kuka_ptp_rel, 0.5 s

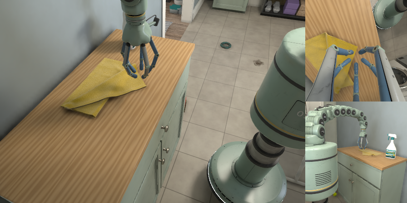R joints 50 23 18 6 -13 28 -97, 169 -579 993, 0 0 -100, 97 25 0, 35, tips 0 -24 192, 22 -7 191, 14 19 192, -14 19 191, -23 -7 191. Torso joints 228. Camera 703 -298 1484, -62 -27 -74, -38 93 -3

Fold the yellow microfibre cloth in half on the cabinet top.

PTP_REL {A1 1.63, A2 1.40, A3 -0.11, A4 0.38, A5 2.30, A6 -1.62, A7 -5.22}
GRIP(35.2)
